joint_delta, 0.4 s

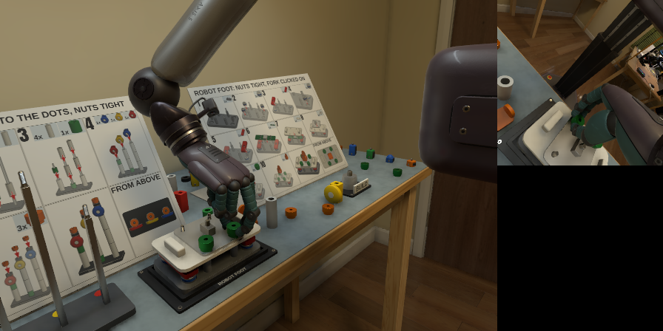R joints 8 73 38 85 144 -76 26, 427 100 76, -1 0 -100, -96 -29 1, 11, tips 16 34 124, 25 57 126, 7 64 126, -10 43 56, -22 42 51. Torso joints 866. Base. Camera 54 396 329, 71 -63 -31, -68 -73 -6

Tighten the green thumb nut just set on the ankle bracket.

R495498502504500506504489t499503499i499498499m500496499r500500500l501500501 B500500500
